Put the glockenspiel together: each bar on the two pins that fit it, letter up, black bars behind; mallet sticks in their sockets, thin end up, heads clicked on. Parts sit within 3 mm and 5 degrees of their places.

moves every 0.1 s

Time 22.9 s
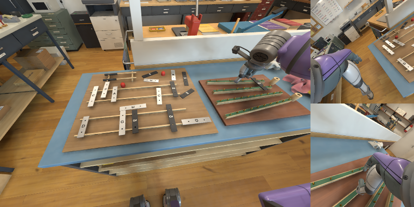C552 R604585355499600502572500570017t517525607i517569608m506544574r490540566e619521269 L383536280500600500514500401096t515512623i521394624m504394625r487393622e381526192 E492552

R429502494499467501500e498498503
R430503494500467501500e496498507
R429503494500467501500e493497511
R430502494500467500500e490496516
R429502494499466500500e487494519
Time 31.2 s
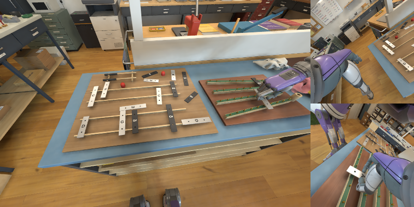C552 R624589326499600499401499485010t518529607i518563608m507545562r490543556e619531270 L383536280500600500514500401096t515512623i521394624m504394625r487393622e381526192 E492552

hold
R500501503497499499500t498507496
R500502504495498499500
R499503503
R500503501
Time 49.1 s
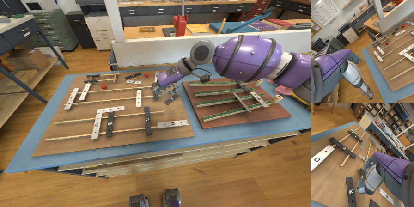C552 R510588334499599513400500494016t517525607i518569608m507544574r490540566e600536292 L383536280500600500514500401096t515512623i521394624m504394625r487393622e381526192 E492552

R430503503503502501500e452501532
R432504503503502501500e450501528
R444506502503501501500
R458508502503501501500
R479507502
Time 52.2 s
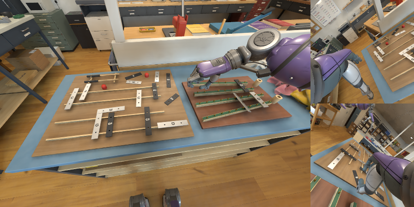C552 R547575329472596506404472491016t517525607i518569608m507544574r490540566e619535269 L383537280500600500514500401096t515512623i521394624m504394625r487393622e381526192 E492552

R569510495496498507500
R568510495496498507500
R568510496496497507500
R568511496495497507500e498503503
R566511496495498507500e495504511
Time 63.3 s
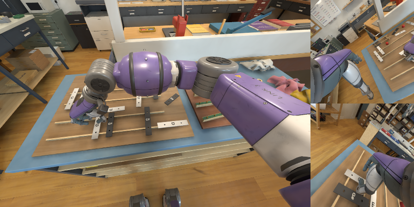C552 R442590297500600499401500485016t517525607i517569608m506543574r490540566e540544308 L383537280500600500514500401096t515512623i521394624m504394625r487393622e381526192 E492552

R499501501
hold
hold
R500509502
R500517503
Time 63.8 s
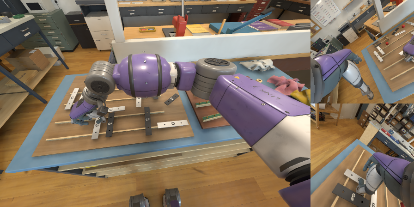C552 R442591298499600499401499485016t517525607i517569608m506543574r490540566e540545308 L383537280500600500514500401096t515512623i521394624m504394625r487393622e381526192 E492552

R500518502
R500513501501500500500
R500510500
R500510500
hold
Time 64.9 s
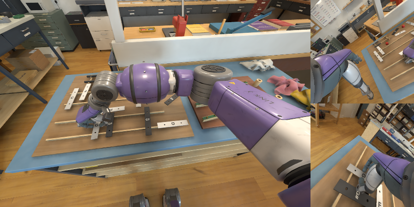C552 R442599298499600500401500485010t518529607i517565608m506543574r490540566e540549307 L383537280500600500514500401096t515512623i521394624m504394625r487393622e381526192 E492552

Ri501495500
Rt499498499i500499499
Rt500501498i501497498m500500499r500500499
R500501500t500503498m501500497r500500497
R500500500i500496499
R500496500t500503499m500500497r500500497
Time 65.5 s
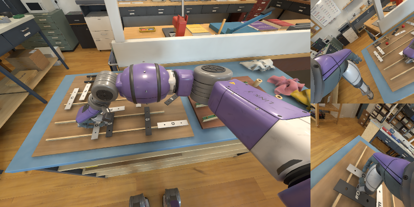C552 R442599298499600500401499485010t517529606i518564608m507543572r490540563e540549307 L383537280500600500514500401096t515512623i521394624m504394625r487393622e381526192 E492552

R500491500t500504499i501494498m500500497r500500497
R500487500t500505498i501493497m500500497
R500487500t500506498i501492497m500500497r500500497
R500490500t500507497m500500497
hold
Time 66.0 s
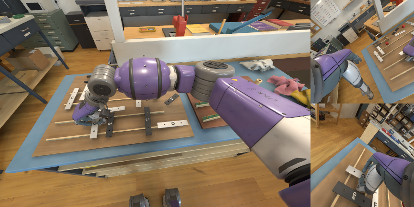C552 R442594298499600500401499485010t517529607i518563608m506543567r490540559e540547307 L383537280500600500514500401096t515512623i521394624m504394625r487393622e381526192 E492552

Ri502492496m500500497r500501498
hold
R502500501
R512495503m500501499r500501499
R525491505e525493504
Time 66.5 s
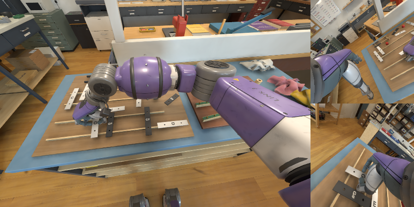C552 R444593299499600500401500485010t517529607i519563608m506544564r490542557e542547308 L383537280500600500514500401096t515512623i521394624m504394625r487393622e381526192 E492552

R543492507499500500500e542493504
R555496509m500501499r500501499
R564498511
R567497511499500499500
R568498511e564495484
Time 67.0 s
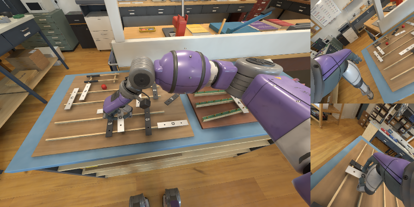C552 R471590303499600500401499485010t517529607i519563608m506545563r490543556e569545306 L383537280500600500514500401096t515512623i521394624m504394625r487393622e381526192 E492552

R568498512e562493479
R567498512498499499500e559493474
R566499511e554494470
R567499511e552493466
R567499511499500499500e547492464
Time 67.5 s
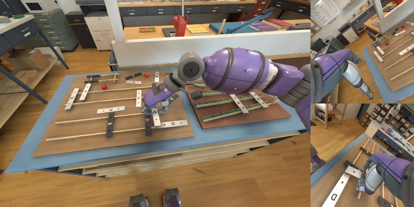C552 R502590308500600498401499485010t517529607i519563608m506545563r490543556e598542292 L383537280500600500514500401096t515512623i521394624m504394625r487393622e381526192 E492552

R568498512e543490462
R569498512e538488461
R569498512499500500500
R568498511498500499500
R566498511t501508496
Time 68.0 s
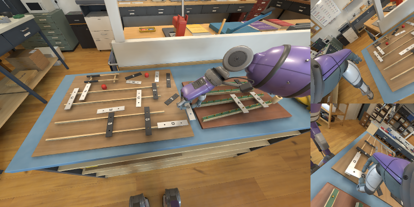C552 R539588314500600497401499485010t517529607i519563608m506545563r490543556e616536273 L383537280500600500514500401096t515512623i521394624m504394625r487393622e381526192 E492552

R567499512
R568499512
R568498512499500499500
R566498511
R562500511498500499500
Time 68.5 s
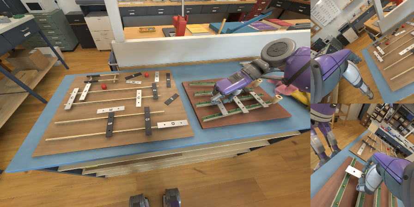C552 R573587320500600496401499485010t518529607i519563608m506545563r490543556e623533261 L383537280500600500514500401096t515512623i521394624m504394625r487393622e381526192 E492552

R550504509
R537508507
R519507504
R507503502
hold
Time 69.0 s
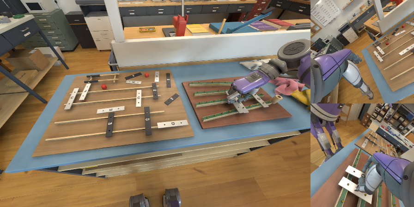C552 R589589322500600494401500485010t518529607i519563608m506545563r490543556e623533261 L383537280500600500514500401096t515512623i521394624m504394625r487393622e381526192 E492552

hold
R500502499500501499500
R501503499500502499500
hold
R500501500
hold
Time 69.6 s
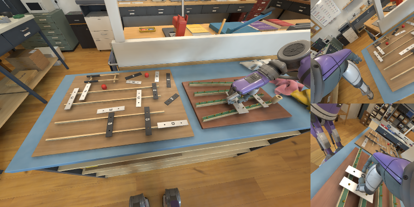C552 R590590322501600494401501487010t518529607i519563608m506545563r490543556e623533261 L383537280500600500514500401096t515512623i521394624m504394625r487393622e381526192 E492552

hold
hold
R499501499499501501500
R499503499
R500505500
R500506500
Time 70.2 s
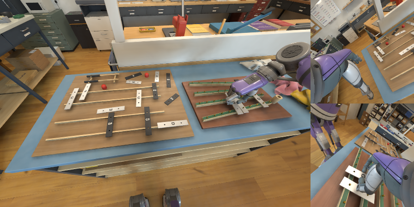C552 R589591322501600493401500488010t518529607i519563608m506545563r490543556e623533261 L383537280500600500514500401096t515512623i521394624m504394625r487393622e381526192 E492552

R500507500
R500506500
R500504500
R500502500
hold
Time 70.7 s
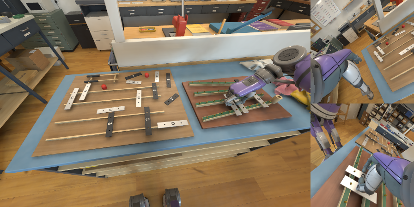C552 R589594322501600493401500487010t518529607i519563608m506545563r490543556e623534261 L383537280500600500514500401096t515512623i521394624m504394625r487393622e381526192 E492552

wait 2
Rt500504498i500496498
R500499500t499500500i500499500
Rt500499500i500501500
R500497500t500498500i500502500
R500494500t500497500i500503500
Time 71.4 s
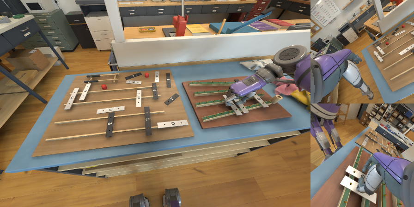C552 R589593322501600493401500487012t518528607i518564608m506545563r490543556e623534261 L383537280500600500514500401096t515512623i521394624m504394625r487393622e381526192 E492552

R500490500t500497500i499505500m500499505r500498504
R500488500m500498507r500497506
R498486500i499502499m500498508r500497507
R489485498t500500499m500500506r500499506
R476485496501499500500m500501504e501493500
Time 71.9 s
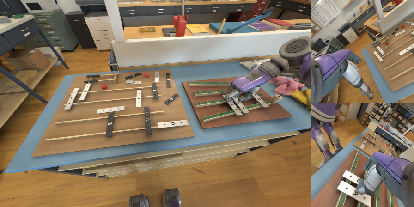C552 R587586321501600493401500487016t518525607i517568608m506543572r490540564e623533260 L383537280500600500514500401096t515512623i521394624m504394625r487393622e381526192 E492552

R459491493
R444496491m500500502
R436501489r500500501
R433502489501500501500
R432503488
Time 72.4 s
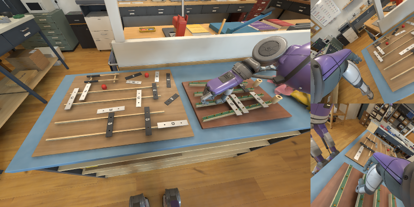C552 R557585317501600495401500487016t518525606i517569607m506543574r490540566e621533264 L383537280500600500514500401096t515512623i521394624m504394625r487393622e381526192 E492552

R434503488501500501500e486508525
R433502489e482508530
R432502489501499501500e478507534
R432502488501499501500
R433502489502500501500
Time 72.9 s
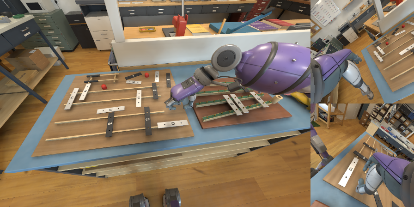C552 R523586311501600496401500486016t518525606i517569607m506543574r490540566e611537280 L383537280500600500514500401096t515512623i521394624m504394625r487393622e381526192 E492552

R433502489
R434503489501500501500
R433503489501499500500e450506537
R432503489e446505534
R432502489502500501500e442504529
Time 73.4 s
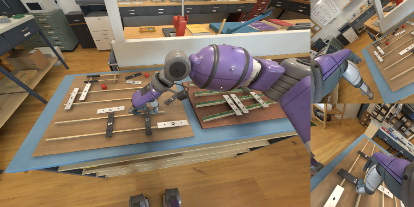C552 R488588305501600498401501485016t518525606i517569607m506543574r490540566e587542300 L383537280500600500514500401096t515512623i521394624m504394625r487393622e381526192 E492552

R433503488e440505524
R435502489e439503519
R438503490501499501500
R449506492
R462509494501500500500
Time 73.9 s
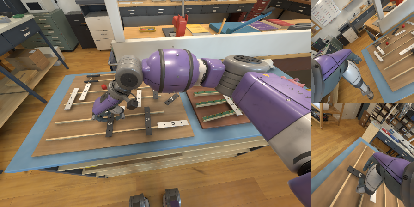C552 R458590300500600499401500484016t518525606i517569607m506543574r490540566e558544308 L383537280500600500514500401096t515512623i521394624m504394625r487393622e381526192 E492552

R480507498
R493502500
R499501501501500501500
hold
hold
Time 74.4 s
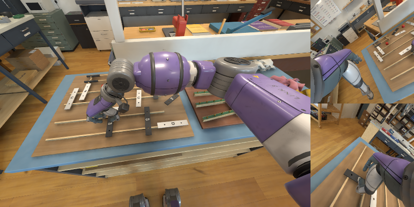C552 R455591300500600500401500484016t518525606i517569607m506543574r490540566e552545308 L383537280500600500514500401096t515512623i521394624m504394625r487393622e381526192 E492552

R501508500
R501515501
R501516501
R500512501
R500510500
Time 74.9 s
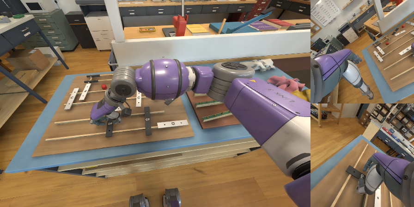C552 R455597300500600500401500484016t518525606i517569607m506543574r490540566e553548308 L383537280500600500514500401096t515512623i521394624m504394625r487393622e381526192 E492552

R500509499
R500505500
hold
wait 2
Rt500505500i501495500
hold
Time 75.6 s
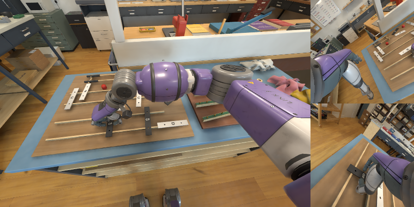C552 R455599300500600500401500484016t518525606i517568607m506543574r490540566e553549307 L383537280500600500514500401096t515512623i521394624m504394625r487393622e381526192 E492552

Ri501495500
Rt500501500i500495500
Rt500499499i500499499m500500499
Rt500502498i500497498m500500497r500501498
Rt500506497i501495497r500500497
Rm500500497r500500497
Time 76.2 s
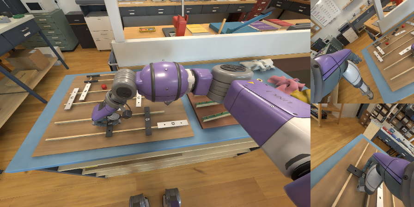C552 R455599300500600500401500484010t518529606i518564607m506543572r490540564e553549307 L383537280500600500514500401096t515512623i521394624m504394625r487393622e381526192 E492552

R500498500t500506498i501492498m500500497r500500497
R500493500m500500497r500500497
R500488500i501492497m500500497r500500497
R500486500m500500497r500500497e500489503
R500489499
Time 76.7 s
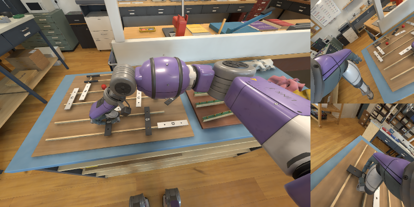C552 R455595300500600500401500484010t518529607i518563608m506544567r490540559e553547308 L383537280500600500514500401096t515512623i521394624m504394625r487393622e381526192 E492552

Rt500507497m500500497r500501497
hold
hold
R512495505m500501498r500501499
R527490511
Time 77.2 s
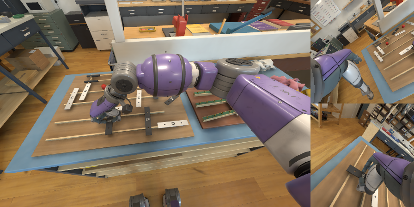C552 R458592301500600500401500485010t517529607i518563608m507544563r490542556e554545308 L383537280500600500514500401096t515512623i521394624m504394625r487393622e381526192 E492552

R546491519
R557496522
R564498525e560495485
R567498526e560495480
R566498526e554494477
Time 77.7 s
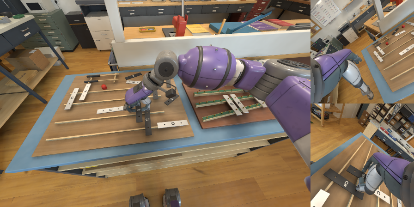C552 R488590313499600500401499485010t517529607i518563608m507545563r490542556e581543302 L383537280500600500514500401096t515512623i521394624m504394625r487393622e381526192 E492552

R568499526499500500500e550495474
R567498527e545494473
R567499526e539494473
R566499526e533494474
R568499527e527495476
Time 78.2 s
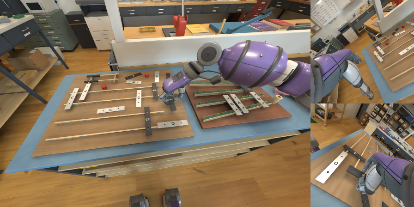C552 R522589326498600500401498485010t517529607i518563608m507545563r490542556e603540289 L383537280500600500514500401096t515512623i521394624m504394625r487393622e381526192 E492552

R566499526e522494479
R568499527e518495481
R565498526500501500500e512495487
R566498526e508496491
R567498526e503497498
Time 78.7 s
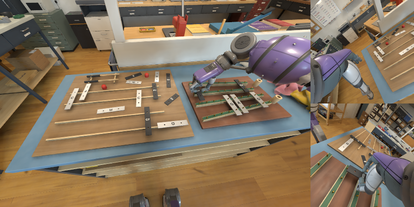C552 R556588339498600500401498485010t517529607i518563608m507545563r490542556e611538280 L383537280500600500514500401096t515512623i521394624m504394625r487393622e381526192 E492552

R568499527e498497503
R566499527e493496509
R563500526
R550505520
R537508515
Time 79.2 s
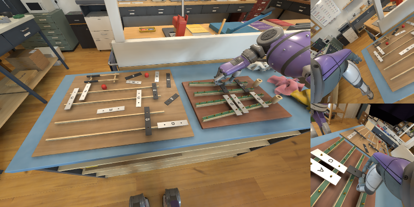C552 R587589350497600500401497486010t517529607i518563608m507545563r490542556e607537285 L383537280500600500514500401096t515512623i521394624m504394625r487393622e381526192 E492552

R519507508
R506503504
hold
hold
hold
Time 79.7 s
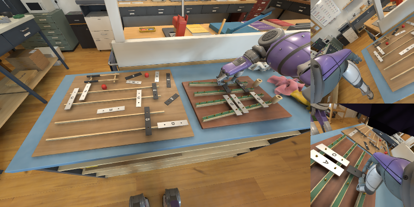C552 R590590352498600500401498485010t517529607i518563608m507545563r490542556e604538288 L383537280500600500514500401096t515512623i521394624m504394625r487393622e381526192 E492552

hold
R500500500500500499500
R499501500500501498500
R499503500
R500506500
R500508500
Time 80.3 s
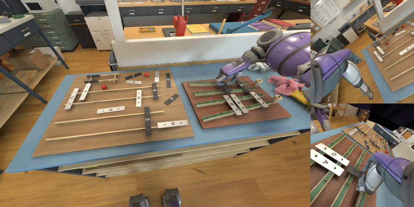C552 R590591352500600500401500486010t517529607i518563608m507545563r490542556e604538288 L383537280500600500514500401096t515512623i521394624m504394625r487393622e381526192 E492552

R500509500
R500506500
hold
hold
Rt500505497i501494497r500501500
R500499500t500502499i500498499
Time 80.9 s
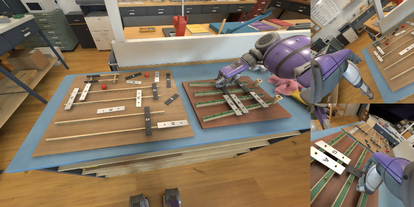C552 R590594352500600500401500486010t517529607i518563608m507545563r490542556e604539288 L383537280500600500514500401096t515512623i521394624m504394625r487393622e381526192 E492552

R500498500t500499500i500501500r500499500
R500497500t500498500r500499500
R500494500t500497500i500502500
R500491500t499496500i499505500m500499504r500499503
R500488500t500498500m500499506r500499505
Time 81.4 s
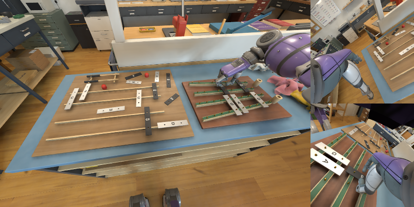C552 R590591352500600500401500486014t517526607i517566608m507544564r490542557e604538288 L383537280500600500514500401096t515512623i521394624m504394625r487393622e381526192 E492552

R498486501m500500506r500498506
R490485503m500500506r500499506
R479486507501501500500i500500499m500500505r500500505
R463493512502503500500m500500504
R449499516503504501500e492500509
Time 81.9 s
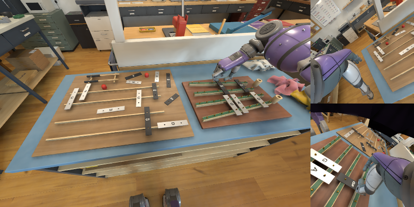C552 R582585355500600501401500488016t517525607i517569608m506543573r490540565e604537289 L383537280500600500514500401096t515512623i521394624m504394625r487393622e381526192 E492552

R441504519503504501500
R438504520503504501500t500500499
R438505520504504501500
R438505520504504501500
R437505520504504500500e471502519
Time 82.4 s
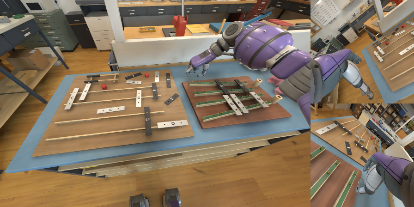C552 R551587365500600507400500495016t517525606i517569607m506544574r490540566e594539296 L383537280500600500514500401096t515512623i521394624m504394625r487393622e381526192 E492552

R438505520504504500500e468501519
R438505520504504500500e464500518
R438506520504504500500
R439505520504504500500
R442506518504504500500
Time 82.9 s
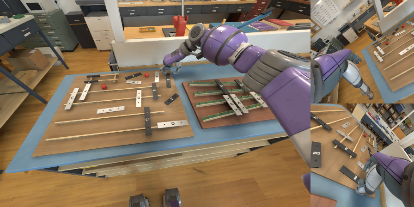C552 R519590375501599512400500502016t517525606i517569607m506544574r490540566e573539306 L383537280500600500514500401096t515512623i521394624m504394625r487393622e381526192 E492552

R455507515503503500500
R466509511503502500500
R483507507
hold
R500500501
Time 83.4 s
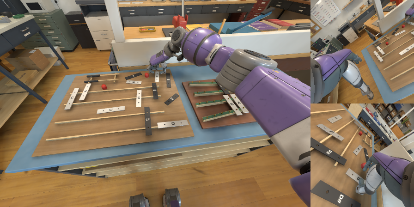C552 R505593380501599515400500505016t517525606i517569607m506544574r490540566e559541309 L383537280500600500514500401096t515512623i521394624m504394625r487393622e381526192 E492552

hold
R500502500
R500508500
R500514500500501501500
R499515500
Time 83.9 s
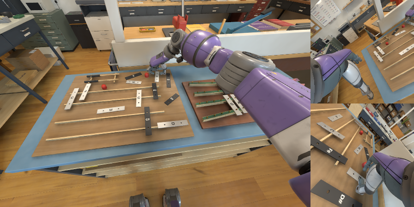C552 R505596380501599516400500506016t517525606i517569607m506544574r490540566e559542309 L383537280500600500514500401096t515512623i521394624m504394625r487393622e381526192 E492552

R500512500
R500509500
R500509500
R500506500
hold
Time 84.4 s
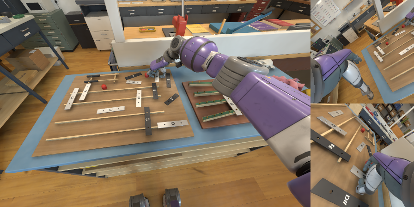C552 R505601380500599516400500506016t517525606i517569607m506544574r490540566e558545308 L383537280500600500514500401096t515512623i521394624m504394625r487393622e381526192 E492552

R500500500
hold
Rt500502500i500498500
Rt500505500i500495500
hold
Ri500495500
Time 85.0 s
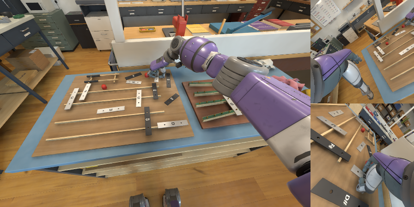C552 R505601380500599516400499506010t517529606i518564608m507544574r490540566e558545308 L383537280500600500514500401096t515512623i521394624m504394625r487393622e381526192 E492552

Rt500502500i500495500
Rt500499499i500499499
Rt500502498i501497498m500500498r500500498
Rt500505497i501495497m500500497r500500497
Rm500500497r500500497
Rt500507498i501492498m500500497r500500497
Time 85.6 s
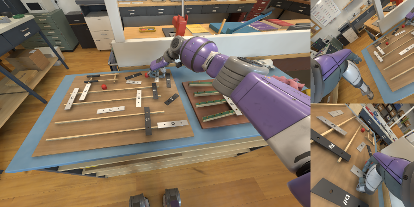C552 R505601380500599516400499506010t517529606i518564607m507544571r490540563e558545308 L383537280500600500514500401096t515512623i521394624m504394625r487393622e381526192 E492552

R500499500i501492497m500500497r500500497
Rm500500497r500500497
R500499500m500500497r500500497
hold
R500498500m500500497r500501498
